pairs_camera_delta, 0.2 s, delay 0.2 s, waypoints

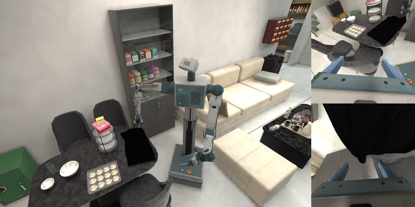R -228 282 2061, -9 52 85, -96 18 -21, 85. L 221 449 1224, -75 39 54, 47 -25 84, 110. Camera 2162, -8 -83 -55

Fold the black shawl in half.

R: position x=-4 y=-5 z=+4 rotation rx=-0.5 ry=+0.0 rz=-0.1 grip=-35 | L: position x=+0 y=+0 z=+0 rotation rx=+0.0 ry=+0.0 rz=+0.0
